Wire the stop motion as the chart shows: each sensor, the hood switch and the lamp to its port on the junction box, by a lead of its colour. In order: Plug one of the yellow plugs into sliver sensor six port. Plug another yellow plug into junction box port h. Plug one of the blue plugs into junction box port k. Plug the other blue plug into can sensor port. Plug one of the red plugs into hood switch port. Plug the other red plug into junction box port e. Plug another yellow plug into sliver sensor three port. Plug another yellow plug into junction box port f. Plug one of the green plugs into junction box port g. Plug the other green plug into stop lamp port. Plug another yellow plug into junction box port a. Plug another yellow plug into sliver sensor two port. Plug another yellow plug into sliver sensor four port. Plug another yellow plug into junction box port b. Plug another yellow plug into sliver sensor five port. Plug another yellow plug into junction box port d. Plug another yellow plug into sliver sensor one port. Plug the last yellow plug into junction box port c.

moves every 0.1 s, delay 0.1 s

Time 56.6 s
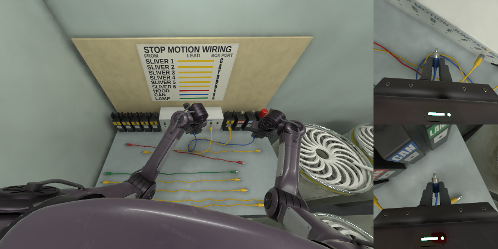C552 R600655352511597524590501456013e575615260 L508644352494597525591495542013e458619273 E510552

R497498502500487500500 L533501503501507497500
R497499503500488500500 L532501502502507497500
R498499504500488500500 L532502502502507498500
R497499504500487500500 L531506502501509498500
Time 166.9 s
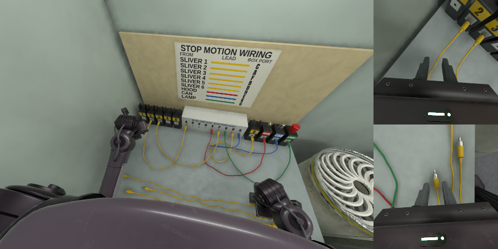C551 R579662267525597494477500403027e559610183 L435644349487591539591496540027e430623242 E510552

L492500470499484497500
L492501470499484498500
L491503470498484499500
L491507470497484498500
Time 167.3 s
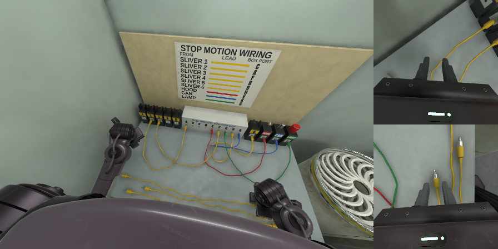C551 R579662267525597494477500403027e559610183 L431645336481592533578494562027e422620232 E510552

L491509470497483498500
L491510470497483499500
L492510469497484498500e492489481
L493510468497485498500
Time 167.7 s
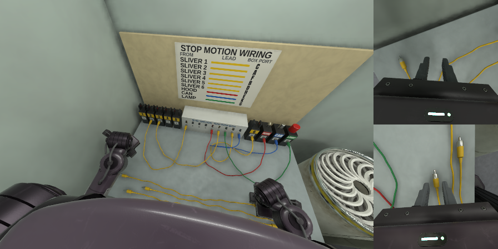C551 R579662267525597494477500403027e559610183 L427649321475594523557495582027e414614224 E510552

L494510468496484498500
L493510468496484498500
L492511470497484499500
L492512472497485499500
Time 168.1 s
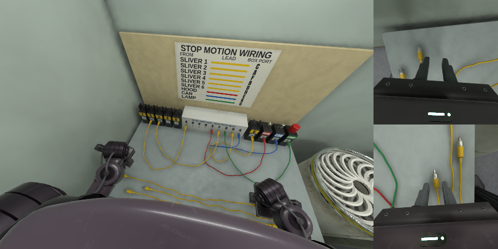C551 R579662267525597494477500403027e559610183 L423653307475596512535498594027e413609216 E510552

L493514480498490499500
L495515491499495499500
L497512498
L499506500
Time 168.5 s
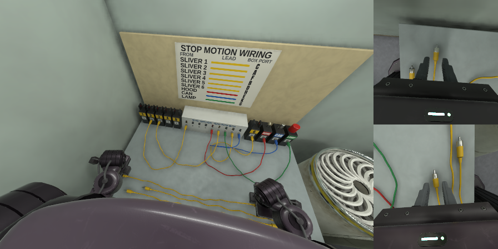C551 R579662267525597494477500403027e559610184 L420660299475597505520500598027e415607210 E510552

hold
hold
hold
R500501499 L500501500
R500503499500499500500 L499503500
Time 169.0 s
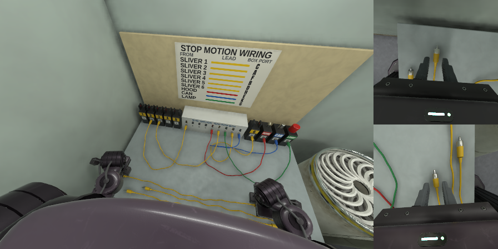C551 R579662267525597494477500403027e559610183 L420661299475597505519500598027e416607210 E510552

R501505499500498500500 L499506500500501501500
R502506498501497500500 L500507500
R502506498 L499507500
R502506498500499500500 L498507500
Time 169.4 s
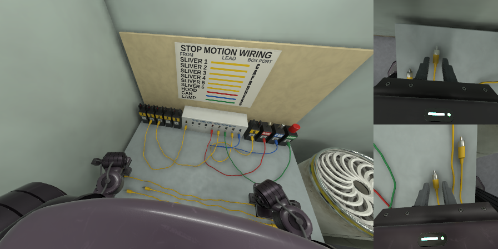C551 R579664267525597495480500402027e561609182 L420664299474596505520501598027e416607210 E510552

R501506498500499500500 L498507500
R501506499 L499507500
R501505499 L499505500
R501503499 L499503500
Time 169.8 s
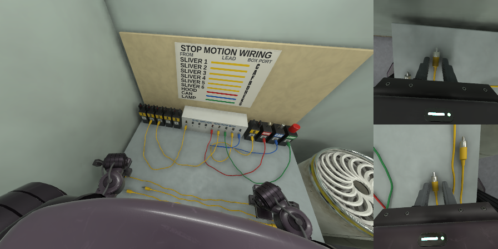C551 R580667266525597496481501402027e564608182 L419667300474596505520501598027e418608210 E510552

L499502500
hold
hold
R499500500500500500473 L500500499501500500473
